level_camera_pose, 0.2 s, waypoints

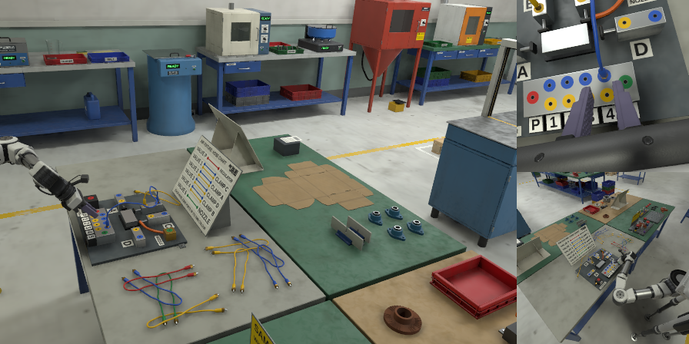R -568 875 1435, 53 79 31, 51 0 -86, 24. Base. Camera 1003, 2 43 90, 100 -5 0
R358719609553579531551500414024 B500500500

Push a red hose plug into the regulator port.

R357717609553579531551500414024
